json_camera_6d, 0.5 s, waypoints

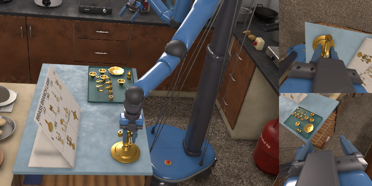R -85 -503 2242, -58 81 -11, -74 -45 50, 94. L -45 198 1451, -11 84 53, -99 -5 -14, 30. Base. Camera 1126, 12 -82 -56
{"right": {"position": [-0.085, -0.503, 2.242], "rotation": [-0.358, -0.371, -0.857, -0.735, -0.454, 0.504], "gripper": 0.094}, "left": {"position": [-0.045, 0.198, 1.451], "rotation": [0.089, 0.537, -0.839, -0.990, -0.048, -0.136], "gripper": 0.030}, "base": [0.000, 0.000, 0.000]}

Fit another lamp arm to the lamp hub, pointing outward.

{"right": {"position": [-0.085, -0.503, 2.242], "rotation": [-0.358, -0.372, -0.857, -0.735, -0.454, 0.504], "gripper": 0.094}, "left": {"position": [-0.039, 0.140, 1.417], "rotation": [0.074, 0.524, -0.848, -0.991, -0.060, -0.123], "gripper": 0.030}, "base": [0.000, 0.000, 0.000]}
